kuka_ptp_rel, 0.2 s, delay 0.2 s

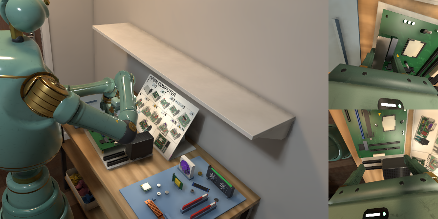R joints 55 17 -58 97 107 -141 27, 442 -69 175, 0 0 -100, 100 1 0, 110. L joints 32 4 -32 83 66 -132 74, 462 100 60, 0 0 -100, -12 -99 0, 44. Torso joints 389. Base. Camera -188 -1030 964, 58 62 -53, 78 -62 11

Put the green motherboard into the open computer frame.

L: PTP_REL {A1 0.11, A2 0.04, A3 -0.06, A4 -0.34, A5 -0.22, A6 0.45, A7 -0.35}
L: GRIP(33.8)
